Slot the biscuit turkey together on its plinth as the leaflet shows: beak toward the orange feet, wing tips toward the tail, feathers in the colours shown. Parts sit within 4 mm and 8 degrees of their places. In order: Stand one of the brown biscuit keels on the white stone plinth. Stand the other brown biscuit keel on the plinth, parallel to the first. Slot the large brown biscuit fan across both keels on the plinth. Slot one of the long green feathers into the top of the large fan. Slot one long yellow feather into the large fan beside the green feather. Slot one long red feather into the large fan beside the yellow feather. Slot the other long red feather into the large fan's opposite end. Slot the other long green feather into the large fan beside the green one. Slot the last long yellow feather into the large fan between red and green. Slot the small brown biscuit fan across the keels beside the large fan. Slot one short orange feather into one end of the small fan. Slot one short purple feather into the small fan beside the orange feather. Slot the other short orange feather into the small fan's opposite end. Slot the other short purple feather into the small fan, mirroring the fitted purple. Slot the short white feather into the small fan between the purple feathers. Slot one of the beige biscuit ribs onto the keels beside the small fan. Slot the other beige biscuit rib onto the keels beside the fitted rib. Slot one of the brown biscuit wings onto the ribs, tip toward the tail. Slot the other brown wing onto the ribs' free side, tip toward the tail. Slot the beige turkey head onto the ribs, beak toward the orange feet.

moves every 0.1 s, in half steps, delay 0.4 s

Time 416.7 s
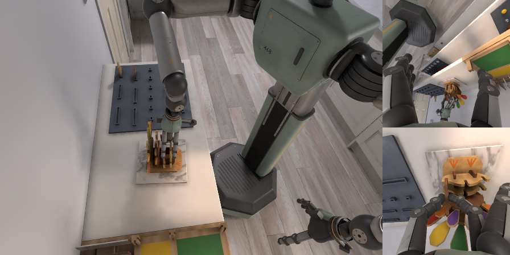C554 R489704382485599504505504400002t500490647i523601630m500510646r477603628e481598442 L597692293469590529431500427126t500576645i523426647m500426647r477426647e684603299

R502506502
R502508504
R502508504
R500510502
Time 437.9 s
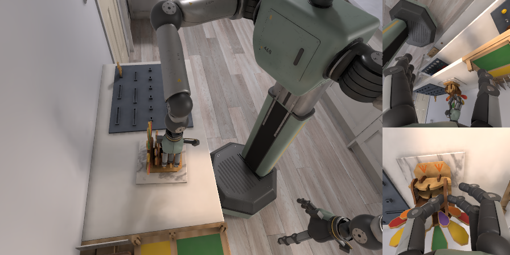C554 R492703358487599501505502400002t500488645i523533647m500508643r477533647e490596421 L597692293469590529431500427126t500576645i523426647m500426647r477426647e684603299

R494508505
R498508504
R500506502
R500504502
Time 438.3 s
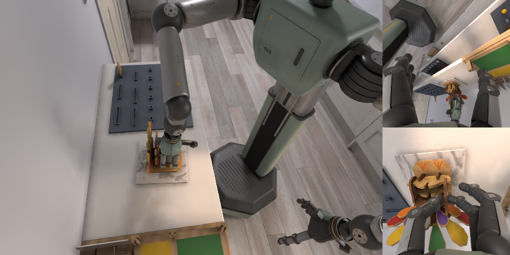C554 R490704358487599504505505400002t500488645i523533647m500508643r477533647e491597419 L597692293469590529431500427126t500576645i523426647m500426647r477426647e684603299

R500504502
R500504504
R500506504
R500508504
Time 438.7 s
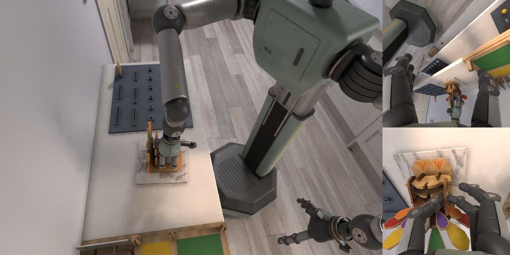C554 R489705358487599504505505400002t500488645i523533647m500508643r477533647e491598419 L597692293469590529431500427126t500576645i523426647m500426647r477426647e684603299

R500508504
R500508502
R500510502
R500510504
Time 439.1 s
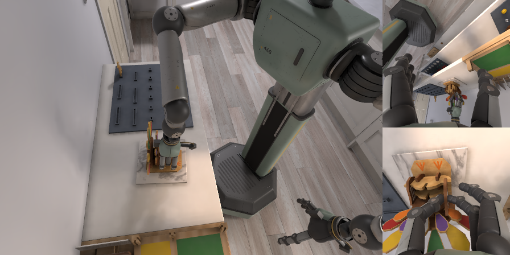C554 R489707358487599504505505400002t500488645i523533647m500508643r477533647e491599419 L597692293469590529431500427126t500576645i523426647m500426647r477426647e684603299

R500510504
R500510502
R502510502
R500508502
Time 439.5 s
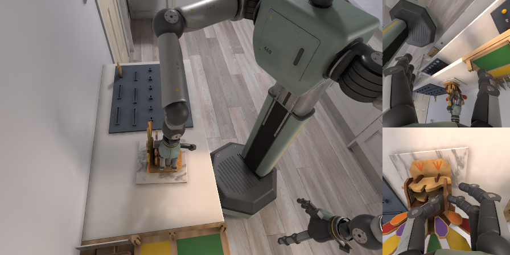C554 R489709358487599504505505400002t500488645i523533647m500508643r477533647e492601418 L597692293469590529431500427126t500576645i523426647m500426647r477426647e684603299

R500508504
R500510504
R502508504
R502506502
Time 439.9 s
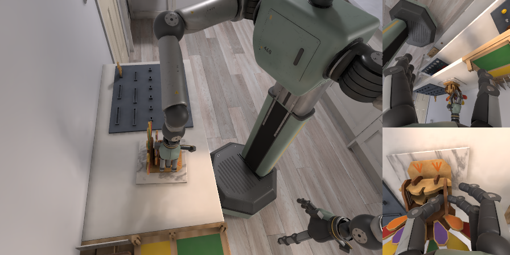C554 R489712358487599504505505400002t500488645i523533647m500508643r477533647e492602418 L597692293469590529431500427126t500576645i523426647m500426647r477426647e684603299

R500504502
R500504502
hold
hold
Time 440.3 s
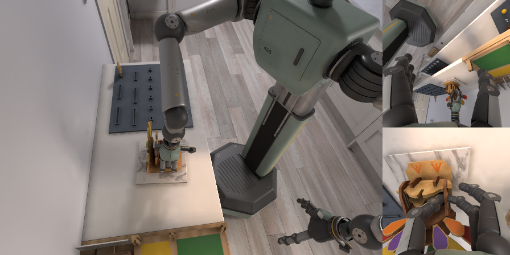C554 R489714358487599504505505400002t500488645i523533647m500508643r477533647e492604418 L597692293469590529431500427126t500576645i523426647m500426647r477426647e684603299

hold
hold
hold
hold
